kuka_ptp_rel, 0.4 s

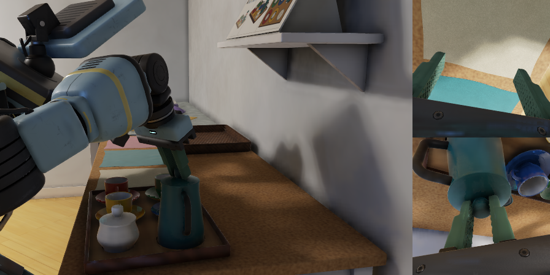R joints 130 75 -74 130 -82 81 17, 449 -277 157, 33 27 -90, -64 77 0, 20. L joints 127 57 -71 130 105 -105 -14, 392 236 132, 0 0 -100, -100 0 0, 86. Torso joints 281. Base. Camera 352 -1037 378, 19 96 -20, 98 -20 0

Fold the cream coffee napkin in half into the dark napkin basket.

R: GRIP(50.5)
